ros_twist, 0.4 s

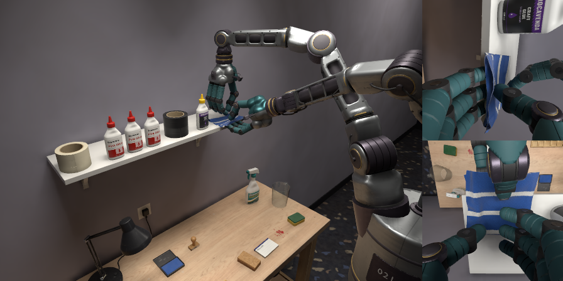R 123 -922 1635, -1 1 -100, 100 -1 -1, 24, tips 0 -28 232, 37 26 235, 0 25 234, -37 25 234. L 142 -831 1596, 10 -88 -47, 5 -46 88, 1, tips 0 15 231, 37 -15 235, 0 -14 235, -37 -13 235. Camera 1111 103 2103, -60 -68 -42, -75 66 -1

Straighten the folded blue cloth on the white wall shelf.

right_twist: {linear: {x: 0.017, y: 0.024, z: -0.055}, angular: {x: 0.00, y: 0.00, z: 0.00}}
right_gripper: {position: 0.024}
right_thumb: {thumb_x: 0.000, thumb_y: 0.000, thumb_z: 0.000}
right_index: {index_x: 0.000, index_y: 0.000, index_z: 0.000}
right_middle: {middle_x: 0.000, middle_y: 0.000, middle_z: 0.000}
right_ring: {ring_x: 0.000, ring_y: 0.000, ring_z: 0.000}
left_twist: {linear: {x: 0.001, y: 0.001, z: 0.000}, angular: {x: 0.00, y: 0.00, z: 0.00}}
left_gripper: {position: 0.000}
left_thumb: {thumb_x: 0.000, thumb_y: 0.000, thumb_z: 0.000}
left_index: {index_x: 0.000, index_y: 0.000, index_z: 0.000}
left_middle: {middle_x: 0.000, middle_y: 0.000, middle_z: 0.000}
left_ring: {ring_x: 0.000, ring_y: 0.000, ring_z: 0.000}
